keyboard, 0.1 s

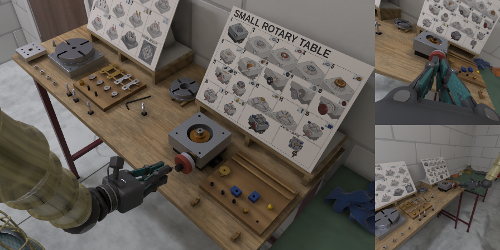R -68 695 510, 66 36 66, 74 -11 -67, 7. Base. Camera 1650, 0 71 70, 100 0 0

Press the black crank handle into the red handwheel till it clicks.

> a1 f9 i3 l2 x7
